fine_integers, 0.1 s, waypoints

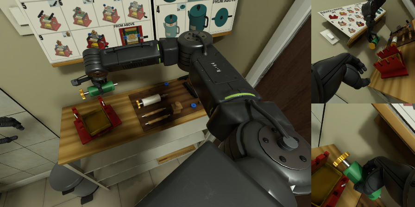R 604 -122 195, 0 0 -100, 100 -9 0, 36, tips 15 15 105, 18 64 105, 3 64 105, -10 64 102, -23 60 92. L 569 184 199, 23 -39 -89, -45 77 -45, 20, tips 12 -23 104, 18 -56 105, 3 -55 105, -10 -56 102, -23 -58 92. Base. Head -38 50. Camera 116 -47 605, 51 -40 -76, -62 -79 0
60368,-12160,19458,-23193,-21154,61,3621,1481,1505,10451,1777,6404,10548,297,6369,10515,-1031,6364,10197,-2290,6027,9181,56863,18382,19875,-7751,28334,-6800,1982,1220,-2296,10413,1767,-5552,10541,337,-5525,10483,-1048,-5639,10221,-2302,-5778,9186,0,0,0,-6636,8674

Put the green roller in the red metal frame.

61700,-5586,18458,-22779,-21607,83,2195,1383,5505,8751,1716,4035,9854,391,5157,10190,-1016,5856,10109,-2255,5805,9160,56860,18373,19889,-7789,28305,-6911,2008,1227,-2266,10419,1765,-5570,10545,339,-5542,10490,-1050,-5715,10228,-2304,-5853,9162,-43,16,1,-6619,8672
